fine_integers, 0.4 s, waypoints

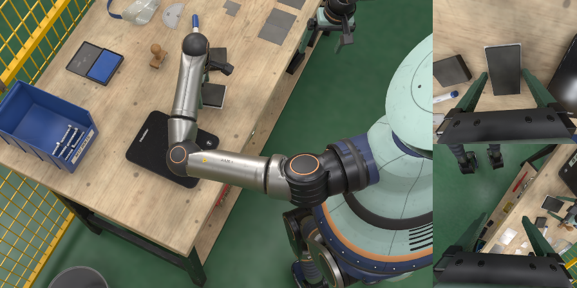R 378 59 217, 4 16 -99, 26 95 16, 80. L 474 354 18, 0 0 -100, -87 49 0, 80. Camera -310 489 1391, 41 -8 -91, -31 -95 -6
37788,5864,21658,4186,30835,2515,8000,47377,35428,1827,-15928,27073,-14,8000

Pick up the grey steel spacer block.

43216,10702,17661,11112,28854,7067,8000,48392,34850,8327,-15917,27097,16,8000
